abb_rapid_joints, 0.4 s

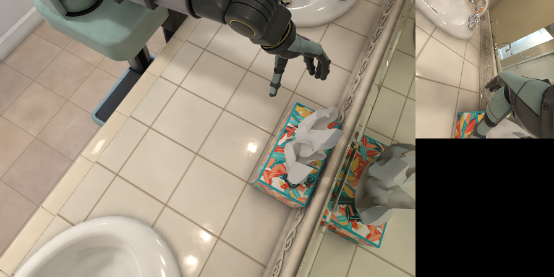R joints -86 100 77 80 24 -62 -74, 30 673 136, 24 38 -89, -85 53 0, 96, tips 15 -12 123, 21 106 124, 4 106 125, -13 107 122. Torso joints 605. Camera 387 641 601, -27 -15 -95, -50 87 0
MoveAbsJ [-86.5,100.3,76.7,80.4,23.9,-62.3,-74.3], vmax, fine, tool0;
g_MoveTo 96.0;
Set_thumb [15.0,-12.0,123.1];
Set_index [21.1,105.7,124.2];
Set_middle [4.0,106.3,125.3];
Set_ring [-12.5,106.8,121.6];
Set_torso [605.0];

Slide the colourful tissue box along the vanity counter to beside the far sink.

MoveAbsJ [-84.4,93.0,92.0,95.6,27.0,-56.7,-80.0], vmax, fine, tool0;
Set_thumb [14.9,-11.9,123.1];
Set_index [21.1,105.6,124.3];
Set_middle [3.9,106.2,125.3];
Set_ring [-12.6,106.7,121.6];
